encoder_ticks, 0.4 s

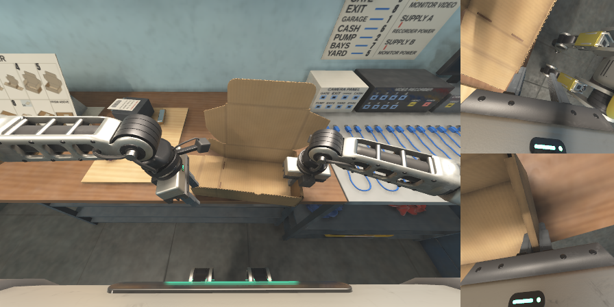R joints 49 55 -74 121 -124 84 71, 360 -211 27, 10 -1 -100, -13 -99 0, 9. L joints 77 49 -94 134 -103 70 5, 289 94 106, -3 -27 -96, -98 -17 8, 45. Torso joints 450. Base. Head 0 52. Camera 115 0 496, 62 0 -79, 0 -100 0
2604,2676,1209,3419,635,3002,2855,9,2924,2608,973,3568,879,2847,2107,45,450,0,0,2048,2047,2639

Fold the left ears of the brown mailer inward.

2594,2740,1213,3439,650,2966,2785,0,2878,2727,1027,3446,1009,2696,1793,20,450,0,0,2048,2046,2639
